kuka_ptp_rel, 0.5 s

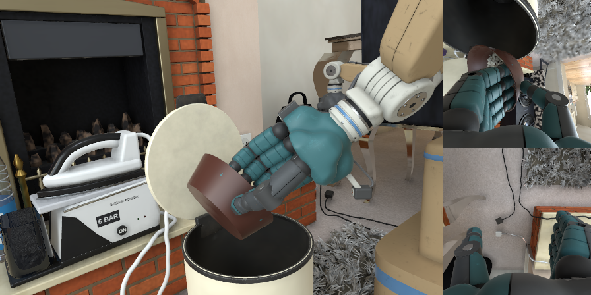R joints 50 15 68 15 -100 -81, 661 -242 153, 0 0 -100, 0 100 0, 156, tips 0 -96 181, 43 93 184, 14 93 184, -14 93 184, -43 93 184. L joints -56 72 128 -36 -55 43, 244 619 246, 57 56 -60, -71 70 -3, 11, tips 0 19 178, 43 -18 183, 14 -18 183, -14 -18 183, -43 -18 183. Torso joints 139. Camera -122 925 443, 79 -57 -23, -60 -80 -7

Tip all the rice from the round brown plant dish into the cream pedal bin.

R: PTP_REL {A1 0.06, A2 -0.02, A3 -0.15, A4 -0.02, A5 0.06, A6 -0.03}
L: PTP_REL {A1 4.20, A2 -18.09, A3 -4.30, A4 -20.15, A5 -0.50, A6 -19.86}
L: GRIP(0.0)
